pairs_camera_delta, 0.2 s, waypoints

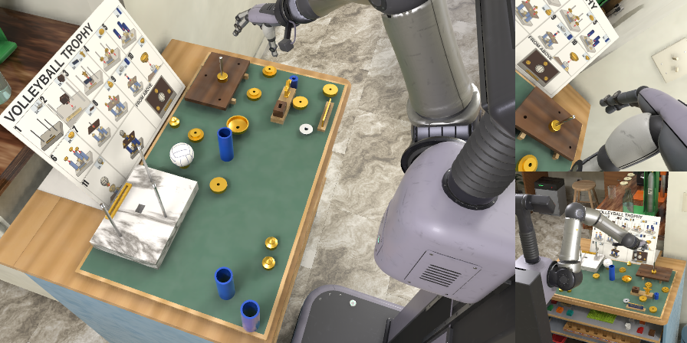R -4 -291 965, -13 40 91, -83 -54 12, 81, tips 13 -11 103, 20 89 104, 5 89 105, -9 34 56. Base. Camera 866, -1 -56 -83

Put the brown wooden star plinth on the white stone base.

position x=+46 y=+2 z=+48 rotation rx=+1.0 ry=+10.5 rz=+5.6 thumb thumb_x=+0 thumb_y=+0 thumb_z=+0 index index_x=+0 index_y=+0 index_z=+0 ring ring_x=+0 ring_y=+0 ring_z=+0 | base forward=+0 left=+0 turn_left=+0.0
